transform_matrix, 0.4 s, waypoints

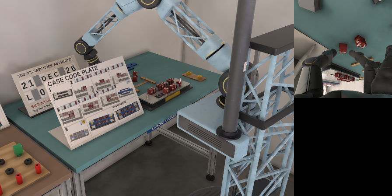R 698 218 44, -24 -29 -93, 77 -63 0, 37, tips 0 -32 176, 30 124 157, 0 29 178, -30 124 157. Base. Camera -608 1047 830, 67 -56 -48, -64 -77 0
matrix: 0.587 0.774 -0.237 0.698 0.717 -0.633 -0.292 0.218 -0.377 0.002 -0.926 0.044; gripper: 0.037; thumb: 0.000 -0.032 0.176; index: 0.030 0.124 0.157; middle: 0.000 0.029 0.178; ring: -0.030 0.124 0.157
base: 0.000 0.000 0.000

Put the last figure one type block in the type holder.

matrix: 0.588 0.774 -0.235 0.698 0.717 -0.633 -0.291 0.218 -0.374 0.003 -0.927 0.034; gripper: 0.022; thumb: 0.000 -0.026 0.175; index: 0.030 0.122 0.159; middle: 0.000 0.021 0.177; ring: -0.030 0.122 0.159
